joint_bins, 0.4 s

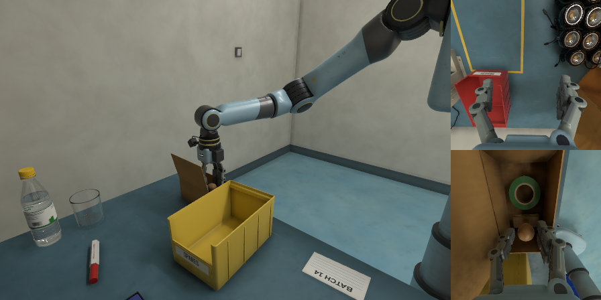R joints 17 47 64 45 -87 -108, 410 -610 68, 0 0 -100, -100 0 0, 42. L joints 51 0 61 0 -111 0, 615 241 214, 0 0 -100, 0 100 0, 104. Torso joints 512. Camera 879 -57 473, -65 -67 -36, -71 70 -2

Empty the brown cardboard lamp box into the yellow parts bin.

129 125 122 125 132 125 103 128 128 128 128 128 128 255 128
